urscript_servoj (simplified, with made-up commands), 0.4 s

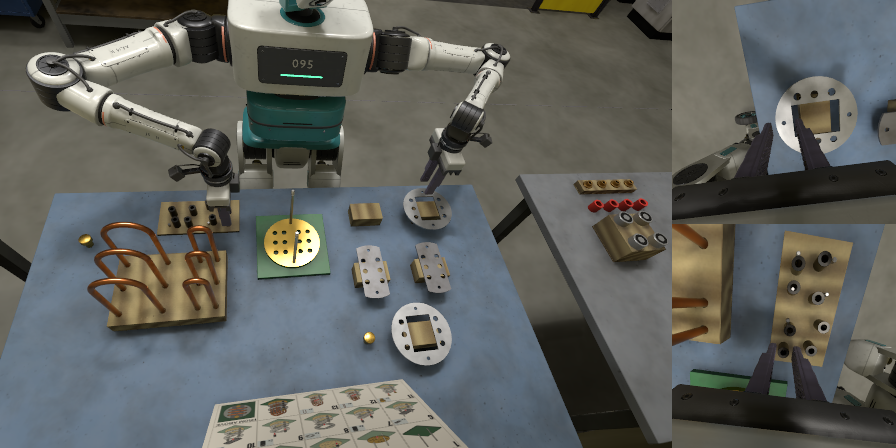R joints 96 51 -107 125 86 -78 -18, 358 -194 45, 0 0 -100, -100 -4 0, 27. L joints 119 100 -119 136 86 -93 -51, 274 386 82, 0 0 -100, 100 4 0, 37. Torso joints 327. Base. Camera 898 -77 872, -52 18 -84, 11 98 15
right: servoj([1.6729, 0.8939, -1.8603, 2.1892, 1.5035, -1.3625, -0.3142])
right: rq_move(202)
left: servoj([2.0744, 1.7506, -2.0738, 2.3680, 1.5076, -1.6251, -0.8917])
left: rq_move(181)
set_torso([0.327])
set_base([0.000, 0.000, 0.0000])

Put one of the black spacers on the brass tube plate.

right: servoj([1.6659, 0.8934, -1.8641, 2.1878, 1.4943, -1.3568, -0.3129])
right: rq_move(238)
set_base([0.000, 0.000, -0.0002])
